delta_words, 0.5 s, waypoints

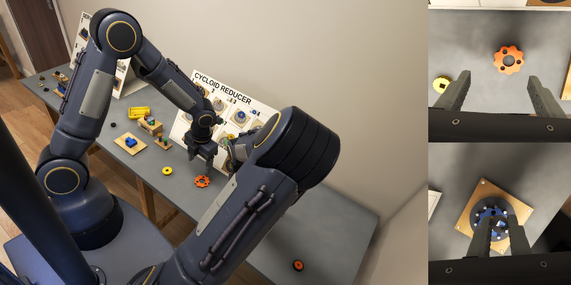R 150 704 477, 17 99 -1, -5 0 -100, 21. L 4 718 631, 0 100 0, 73 0 -68, 72. Base. Camera 809, 5 70 72, 100 -8 0

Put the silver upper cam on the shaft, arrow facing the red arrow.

R left 17 down 8 away 19 tipaway 0 close 21 L left 14 down 5 away 15 cw 1 B500500500
